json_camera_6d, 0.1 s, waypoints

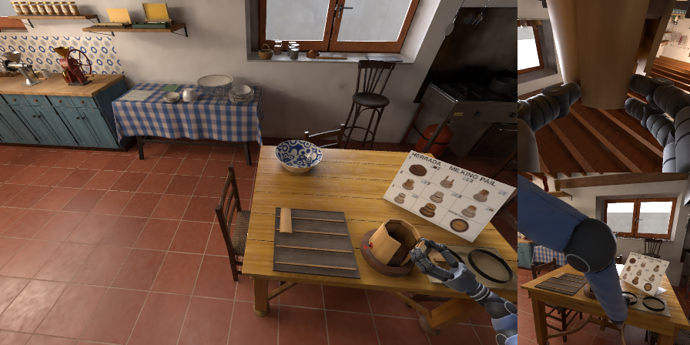R 640 297 837, -63 -61 49, -77 42 -47, 52, tips 0 -38 177, 15 37 178, -15 36 178. Base. Camera 1738, -1 -75 -66
{"arm": {"position": [0.640, 0.297, 0.837], "rotation": [-0.079, 0.675, 0.734, -0.773, 0.423, -0.472], "gripper": 0.052, "thumb": [0.000, -0.038, 0.177], "index": [0.015, 0.037, 0.178], "middle": [-0.015, 0.036, 0.178]}, "base": [0.000, 0.000, 0.000]}

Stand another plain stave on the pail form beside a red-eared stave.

{"arm": {"position": [0.640, 0.297, 0.837], "rotation": [-0.079, 0.675, 0.734, -0.773, 0.423, -0.472], "gripper": 0.056, "thumb": [0.000, -0.039, 0.177], "index": [0.015, 0.039, 0.178], "middle": [-0.015, 0.039, 0.178]}, "base": [0.000, 0.000, 0.000]}
